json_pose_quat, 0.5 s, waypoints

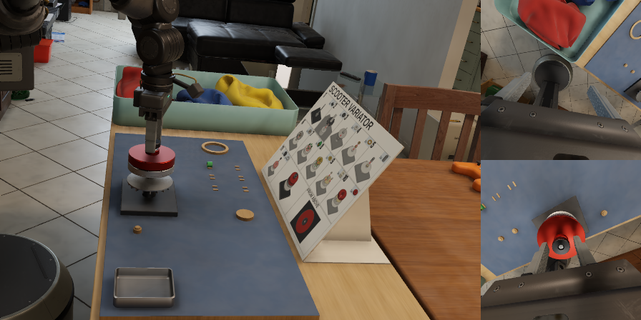R 287 -564 154, 1 0 -100, -59 -81 -1, 48. L 386 -28 324, 0 0 -100, 0 -100 0, 110. Base. Camera -190 -1580 623, 52 75 -40, 85 -52 13
{"right": {"position": [0.287, -0.564, 0.154], "rotation": [0.002, -0.952, 0.307, -0.004], "gripper": 0.048}, "left": {"position": [0.386, -0.028, 0.324], "rotation": [0.001, -1.000, 0.000, 0.001], "gripper": 0.110}, "base": [0.000, 0.000, 0.000]}

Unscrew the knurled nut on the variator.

{"right": {"position": [0.286, -0.564, 0.155], "rotation": [0.001, -0.813, 0.582, -0.004]}, "left": {"position": [0.386, -0.028, 0.325]}}
